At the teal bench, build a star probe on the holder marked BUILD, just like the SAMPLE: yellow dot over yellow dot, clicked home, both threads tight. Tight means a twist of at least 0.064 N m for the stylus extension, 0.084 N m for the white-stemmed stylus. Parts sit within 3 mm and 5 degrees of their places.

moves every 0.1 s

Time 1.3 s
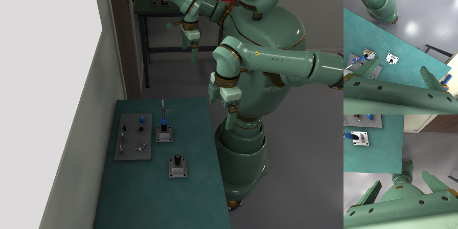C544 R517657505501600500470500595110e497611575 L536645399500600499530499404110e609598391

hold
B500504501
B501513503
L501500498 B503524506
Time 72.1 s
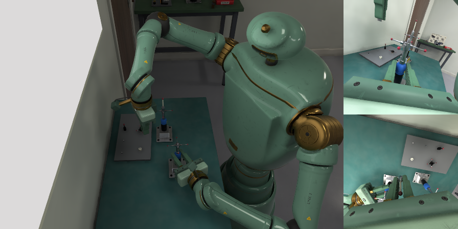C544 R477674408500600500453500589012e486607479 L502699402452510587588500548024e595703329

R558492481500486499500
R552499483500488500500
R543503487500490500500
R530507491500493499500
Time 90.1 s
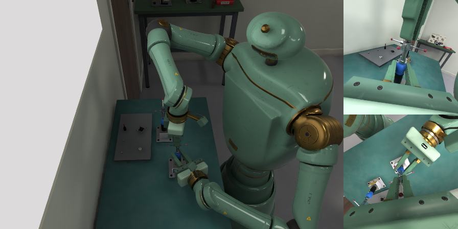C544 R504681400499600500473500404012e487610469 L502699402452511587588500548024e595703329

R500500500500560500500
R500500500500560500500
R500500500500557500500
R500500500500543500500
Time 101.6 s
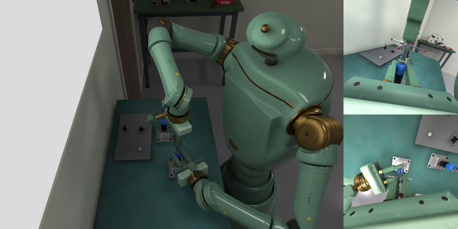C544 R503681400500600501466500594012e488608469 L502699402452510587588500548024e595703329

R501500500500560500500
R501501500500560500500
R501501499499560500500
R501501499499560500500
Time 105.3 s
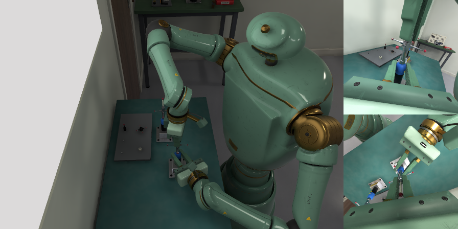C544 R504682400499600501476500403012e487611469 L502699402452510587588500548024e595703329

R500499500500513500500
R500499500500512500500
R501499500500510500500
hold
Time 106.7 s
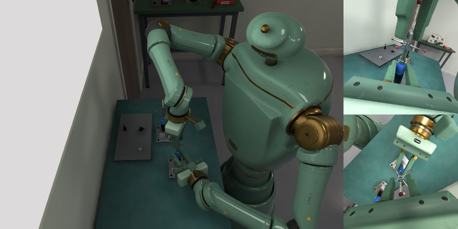C544 R504681400499600500461500408034e487611469 L502699402452510587588500548024e595703329

hold
R500494500 L500500500500500500520
R501483500
R501469500 L503499497
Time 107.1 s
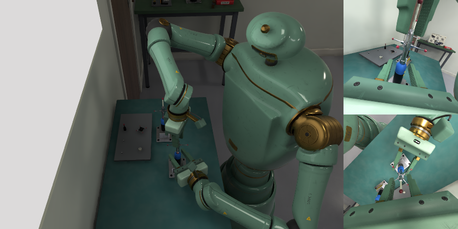C544 R504678400499600500461500408034e488609469 L502699402452511587588500548044e595703329

R500458500 L508496490
R500455501 L512496480
R500457501 L516497471
R500465500 L517496468
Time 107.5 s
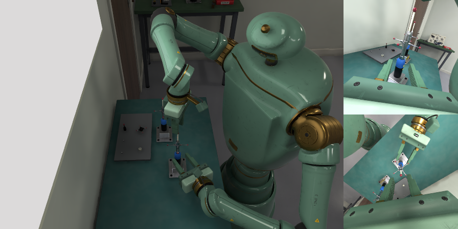C544 R504660400499600500461500408034e492600472 L506698394452511587588500548044e602700325

R501476500500500500500 L517496471
R501487501 L514497477
L509498485
L504499492
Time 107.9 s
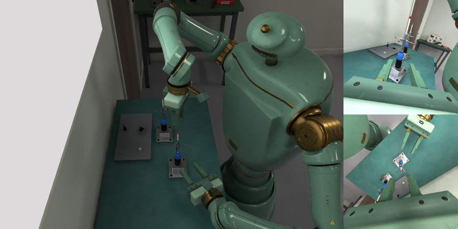C544 R504653400499600500461500408034e494597472 L512696384452511587588500548044e609696320

R500500500 L501500497
hold
hold
hold
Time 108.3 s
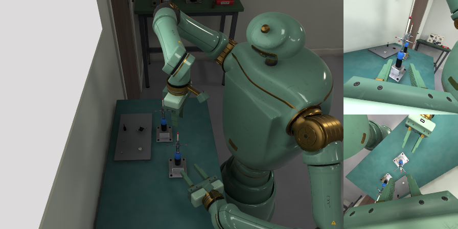C544 R504653400499600500461500408034e494597472 L513696383452510587588500548044e610696320

hold
hold
R500500501
hold
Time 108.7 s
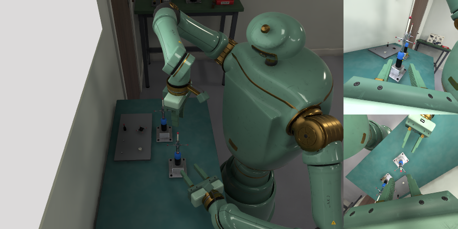C544 R504653400499600500461500408034e494597472 L513696383452510587588500548044e610696320

hold
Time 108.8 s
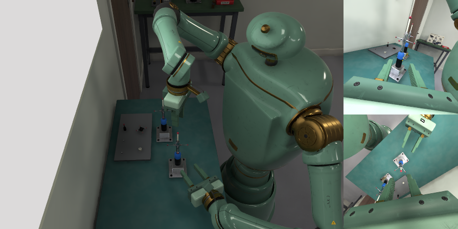C544 R504653400499600500461500408034e494597472 L513696383452510587588500548044e610696320

hold
hold
hold
hold
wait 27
done
